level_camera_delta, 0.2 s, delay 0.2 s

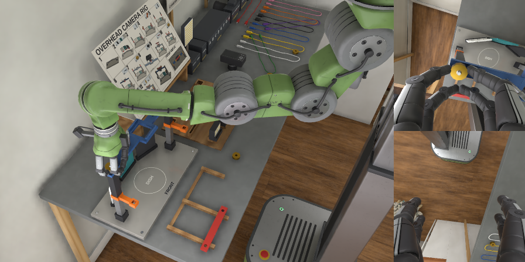R 566 941 1192, 0 100 0, -96 0 26, 126, tips 18 -74 147, 18 74 147, -18 74 147, -18 -74 147. L -217 855 657, 0 100 0, 21 0 98, 24, tips 18 19 147, 18 -20 146, -18 -7 142, -18 7 142. Base. Camera 1133, 0 73 68, 100 0 0

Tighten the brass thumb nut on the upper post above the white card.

R500500500m500500500r500500500 L499500497500520500506t500503500i500496500m500496500r500502500 B500500500
